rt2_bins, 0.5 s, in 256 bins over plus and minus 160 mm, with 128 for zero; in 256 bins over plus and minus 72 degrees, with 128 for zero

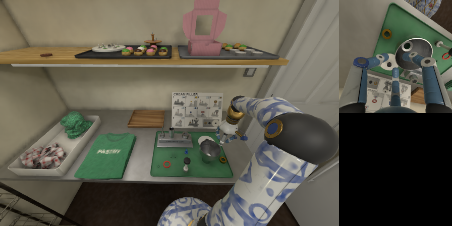R 425 -237 181, 1 4 -100, 25 97 4, 37, tips 0 -26 146, 23 13 147, -23 13 146. Base. Camera 26 137 720, 79 -13 -60, -16 -99 0

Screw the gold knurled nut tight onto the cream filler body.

0 112 101 76 128 129 117 189 128 128 128 128 128 128 128 128 128 128 128 128
